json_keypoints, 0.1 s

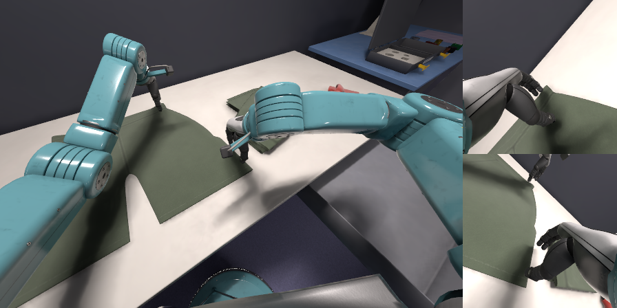R 487 -66 862, 0 0 -100, 97 24 0, 57, tips 15 11 124, 21 82 125, 4 83 125. L 755 192 864, 0 0 -100, -96 -27 0, 56, tips 15 -11 125, 21 -83 125, 4 -83 125. Base. Head -8 52. Camera 212 -10 1201, 61 -8 -79, -14 -99 0
{"right": {"points": [486.9, -65.6, 982.1, 449.3, -75.1, 862.2, 523.9, -56.9, 862.0], "thumb": [15.2, 11.0, 124.3], "index": [20.9, 82.5, 125.3], "middle": [4.3, 83.2, 125.2]}, "left": {"points": [755.0, 191.6, 983.9, 718.2, 181.7, 863.8, 791.9, 202.1, 863.9], "thumb": [15.3, -11.5, 124.8], "index": [20.9, -82.7, 125.2], "middle": [4.1, -83.0, 125.3]}, "base": [0.0, 0.0, 0.000], "head": [-0.138, 0.908]}

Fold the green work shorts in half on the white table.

{"right": {"points": [484.9, -65.3, 966.1, 447.9, -77.5, 846.2, 521.3, -54.0, 846.0], "thumb": [15.3, 10.6, 124.3], "index": [20.9, 82.7, 125.3], "middle": [4.3, 83.0, 125.2]}, "left": {"points": [773.5, 195.4, 965.9, 736.8, 184.6, 845.8, 810.6, 206.0, 845.9], "thumb": [15.5, -11.1, 124.8], "index": [20.8, -83.3, 125.4], "middle": [4.1, -83.2, 125.3]}}
